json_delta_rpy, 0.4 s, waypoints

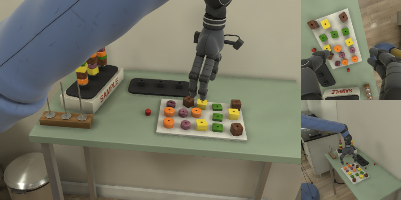R 495 -726 182, -2 2 -100, -89 45 3, 103, tips 0 -67 177, 15 58 178, -15 58 178. Base. Camera -336 -565 674, 83 0 -56, 1 -100 1

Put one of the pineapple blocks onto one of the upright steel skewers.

{"arm": {"position": {"x": 4.3, "y": -6.8, "z": -96.7}, "rotation": {"roll": -0.4, "pitch": -0.5, "yaw": 28.0}, "grip": 0.47, "thumb": {"thumb_x": 0.0, "thumb_y": 14.3, "thumb_z": 0.0}, "index": {"index_x": 0.0, "index_y": -19.6, "index_z": 0.0}, "middle": {"middle_x": 0.0, "middle_y": -19.6, "middle_z": 0.0}}, "base": {"forward": 0.0, "left": -0.1, "turn_left": 0.0}}
